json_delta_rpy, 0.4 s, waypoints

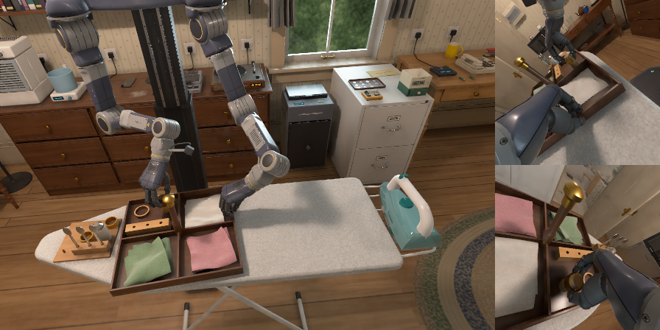R 404 1 939, 0 0 -100, 86 -50 0, 35, tips 15 22 124, 24 72 125, 6 72 125, -10 42 59, -21 41 53. L 446 233 906, 0 -14 -99, 1 99 -14, 1, tips 16 -39 125, 21 -55 126, 5 -55 126, -13 -54 122, -28 -51 108. Base. Camera 1123 263 1649, -77 3 -64, 8 100 -5

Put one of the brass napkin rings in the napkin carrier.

{"right": {"position": {"x": -0.6, "y": -0.4, "z": -19.0}, "rotation": {"roll": 0.3, "pitch": 0.1, "yaw": -0.1}, "grip": 0.21, "thumb": {"thumb_x": 0.1, "thumb_y": 6.3, "thumb_z": -1.0}, "index": {"index_x": -0.9, "index_y": -2.2, "index_z": -0.1}, "middle": {"middle_x": -0.1, "middle_y": -3.2, "middle_z": -1.0}, "ring": {"ring_x": -0.9, "ring_y": -0.9, "ring_z": 0.4}, "little": {"little_x": 0.2, "little_y": 0.0, "little_z": -0.7}}, "left": {"position": {"x": 0.0, "y": -0.4, "z": -0.2}, "rotation": {"roll": -0.3, "pitch": 0.0, "yaw": 0.1}, "grip": 0.00, "thumb": {"thumb_x": 2.0, "thumb_y": -19.7, "thumb_z": -7.6}, "index": {"index_x": -1.3, "index_y": 16.0, "index_z": -6.2}, "middle": {"middle_x": -0.4, "middle_y": 4.1, "middle_z": -1.7}, "ring": {"ring_x": 0.2, "ring_y": 1.0, "ring_z": -0.4}, "little": {"little_x": 0.5, "little_y": 0.5, "little_z": 0.0}}}
